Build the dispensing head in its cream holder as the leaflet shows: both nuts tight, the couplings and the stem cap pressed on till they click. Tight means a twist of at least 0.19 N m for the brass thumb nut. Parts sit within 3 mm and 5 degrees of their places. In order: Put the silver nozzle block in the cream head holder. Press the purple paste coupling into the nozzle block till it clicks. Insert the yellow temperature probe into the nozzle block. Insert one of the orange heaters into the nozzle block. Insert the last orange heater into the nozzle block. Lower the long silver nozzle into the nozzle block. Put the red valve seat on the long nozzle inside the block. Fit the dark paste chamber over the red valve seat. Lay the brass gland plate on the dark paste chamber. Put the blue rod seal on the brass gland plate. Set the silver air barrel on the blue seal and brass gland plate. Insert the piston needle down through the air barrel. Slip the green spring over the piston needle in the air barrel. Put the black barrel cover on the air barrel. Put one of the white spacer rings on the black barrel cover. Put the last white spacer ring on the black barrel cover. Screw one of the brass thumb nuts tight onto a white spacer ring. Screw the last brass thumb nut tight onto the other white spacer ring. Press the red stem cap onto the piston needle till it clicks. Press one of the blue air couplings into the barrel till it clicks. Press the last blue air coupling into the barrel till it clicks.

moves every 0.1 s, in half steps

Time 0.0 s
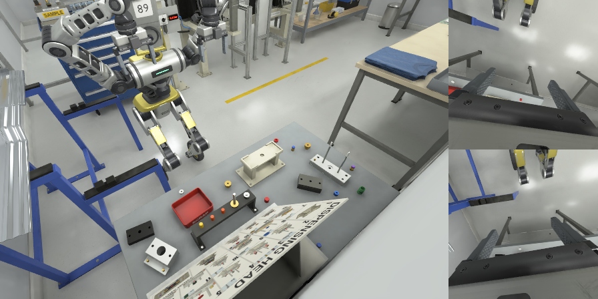C547 R413593452500600500578500563110e347566452 L484601486500600500578500563110e489567555

hold
R500496500 L500496500
R500484500e500484500 L500484500e500484500
R500466500e500466500 L500466500e500466500
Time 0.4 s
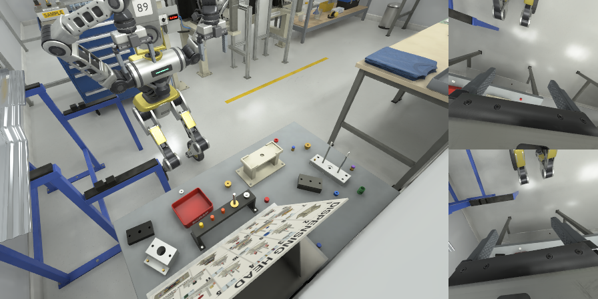C547 R414592452500600500578500563110e347565452 L484600486500600500578500563110e489566555

R500454500e500456500 L500454500e500456500
R500446500e503454501 L500446500e497456497
R500452500e503456501 L500452500e499456498
R500456500e500458500 L500456500e500458500
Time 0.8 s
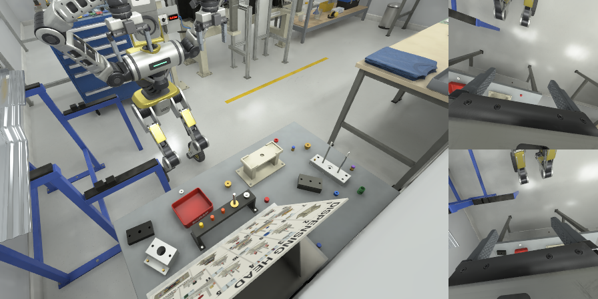C547 R413580452500600500578500563110e347555452 L484588486500600500578500563110e488556555

R500460500e500458500 L500460500e500458500
R500458500e500458500 L500458500e500458500
R500458500e500458500 L500458500e500458500
R500464500e497460499 L500464500e503460501
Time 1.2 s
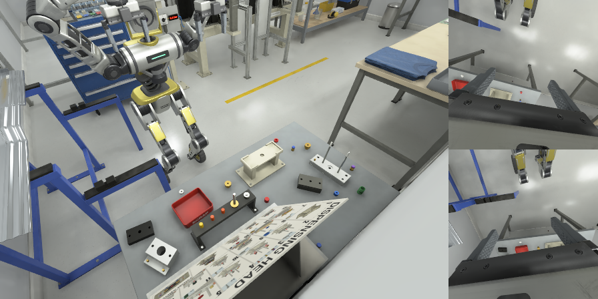C547 R413571452500600500578500563110e347546452 L484579486500600500578500563110e488547555

R500478500e495466497 L500478500e503466503
hold
R500500500 L500500500
hold
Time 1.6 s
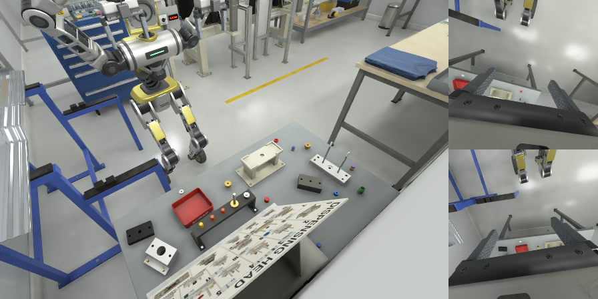C547 R413570452500600500578500563110e347542452 L484577486500600500578500563110e489543555

hold
hold
B500500502
B501500510
B503500522
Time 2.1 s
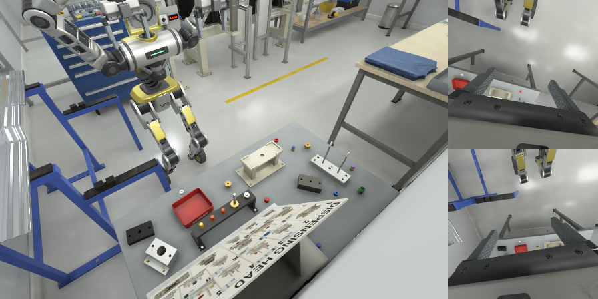C547 R414570452500600500577500564110e348542451 L484577487500600500577500564110e489543556

B505500535
L503500501 B506500547
R503500501 B507500557
B508501565
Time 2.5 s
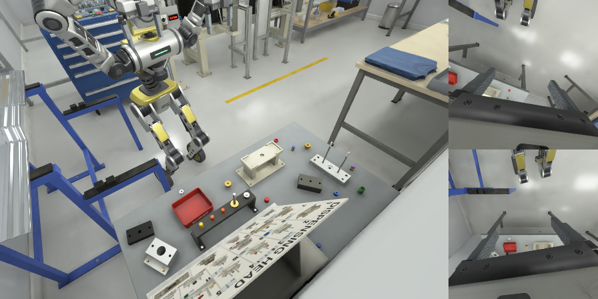C547 R427570453500600500568500573110e361542444 L492577497500600500568500573110e487543566

B509501571
B510501575
L501500502 B510500577
B510501578
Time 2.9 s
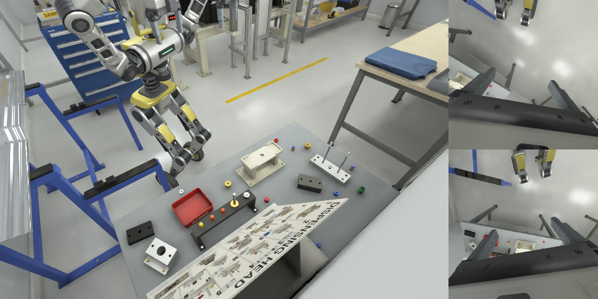C547 R447570459500600500550500587110e385542436 L501577517500600500550500586110e481543583

B509501576
B509501571
B508500564
B507500556
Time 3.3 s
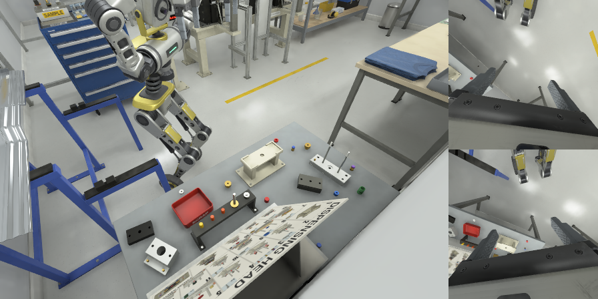C547 R467570471500600500529500596110e409542433 L505577539500600500529500596110e472543597

L499500498 B506500547
B504500536
R499500498 L499500498 B503500524
B502500511
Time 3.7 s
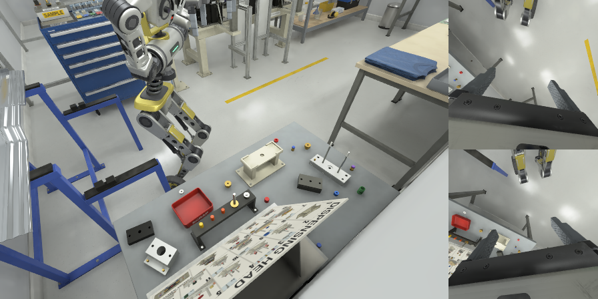C547 R473570476500600500520500598110e422542433 L505577548500600500520500598110e465543604

L499500496 B503500498
R499500498 L501500497 B508500486
B515500476
B523500466
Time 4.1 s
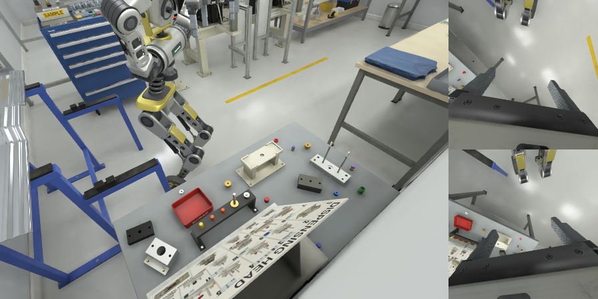C547 R474569473500600500523500597110e422542432 L509577543500600500523500597110e471543601

B530499456
L501500497 B536498447
B540497439
R499500498 B545497432
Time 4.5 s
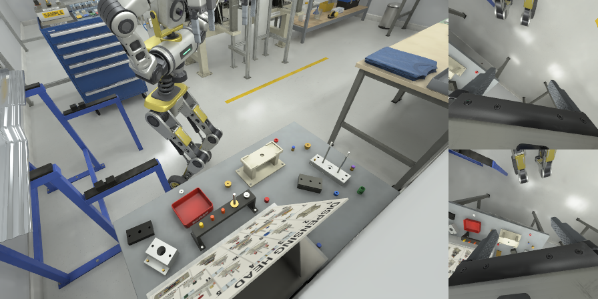C547 R480570457500600500540500592110e421542427 L526577520500600500540500592110e495543586

L499500498 B548497426
B551497423
B552496420
B553496419
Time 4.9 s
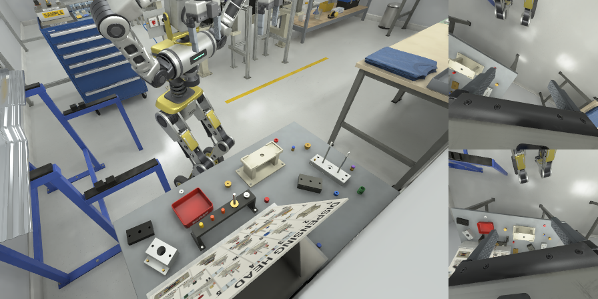C547 R482570438500600500557500582110e418542420 L541577490500600500557500582110e527543558

B552496420
B551496423
B549496426
B545497430
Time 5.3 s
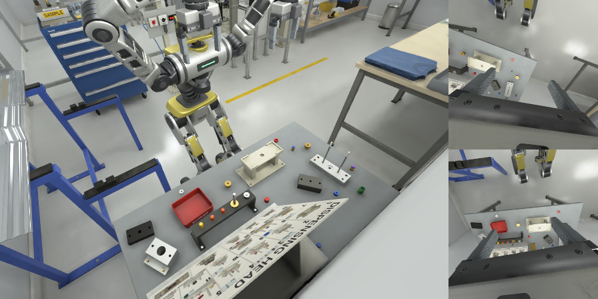C547 R479570414500600500576500564110e413542413 L549577449500600500577500564110e551543522

B541498437
B536498445
L501500502 B530499454
B524499463
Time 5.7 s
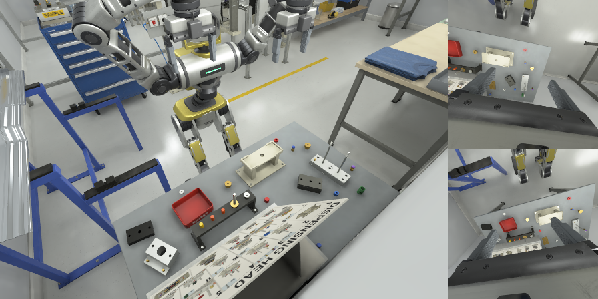C547 R475570401500600500585500553110e409542410 L549577426500600500585500553110e563543494

B517500473
B510500484
R501500502 L501500504 B506500495
B513500507
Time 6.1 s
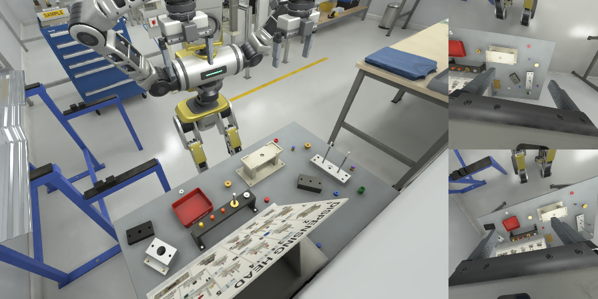C547 R473569396500600500588500548110e407542408 L549577418500600500588500548110e566543484

R502500499 B527501517
B542501524
B550501527
B548501527
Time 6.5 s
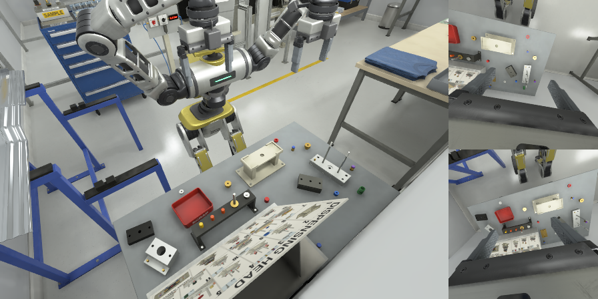C547 R489570381500600500584500554110e420542391 L563577408500600500584500554110e574543477

B538501522
B521500512
hold
hold
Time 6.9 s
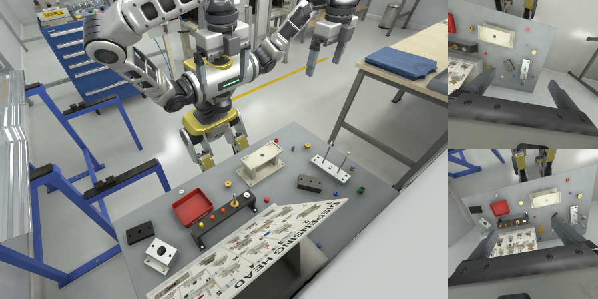C547 R496570375500600500582500557110e430542380 L569577404500600500582500557110e579543472

hold
hold
L501500497
hold
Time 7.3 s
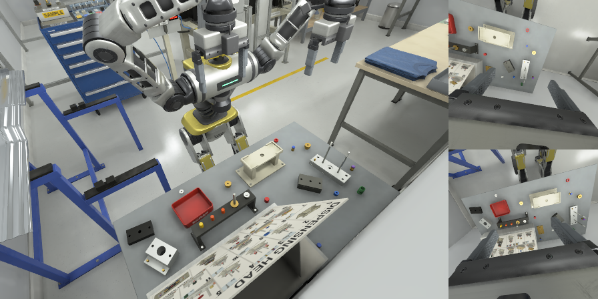C547 R496570375500600500582500557110e429542380 L569577404500600500582500557110e579543473

hold
hold
R495506485503500501460 L500500500500468500486e504502499
R488514470503500503460 L500500500500436500500
R481542454505500503460 L500500500500424500500e502502499
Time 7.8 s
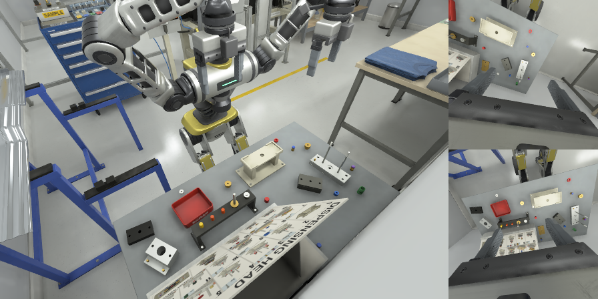C547 R495571372499600501582500557074e429543378 L569577404500600500567500574110e579543472

R477568447506500505462 L500500500500424500500
R475580441506500505500 L499500498500424500500e502502499
R475582441506500505500 L501500497500428500500
R475582441508500504500e481552454 L508502493499448504500
